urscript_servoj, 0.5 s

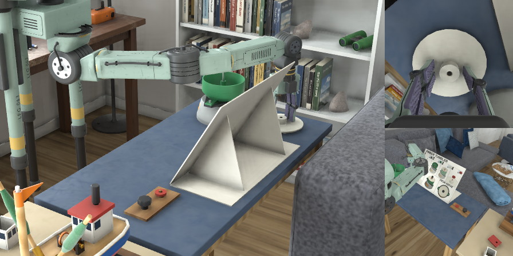R joints -7 96 -92 59 -84 91 -83, 750 399 30, 0 0 -100, -50 -87 0, 54. Torso joints 569. Base. Camera 1509 -1378 862, -48 77 -42, 85 53 1
servoj([-0.1296, 1.6750, -1.6039, 1.0364, -1.4611, 1.5917, -1.4505])
rq_move(140)
set_torso([0.569])
set_base([0.000, 0.000, 0.0000])

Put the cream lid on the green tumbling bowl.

rq_move(248)
